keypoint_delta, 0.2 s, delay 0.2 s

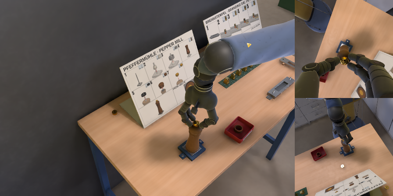R 174 845 663, 0 100 -1, -87 1 49, 21, tips 0 -22 175, 15 21 177, -15 21 177. Base. Camera 1034, -1 73 68, 100 1 0

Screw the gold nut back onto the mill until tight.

R501501502513500532484499467t500494501i500504501m500505501 B500500500
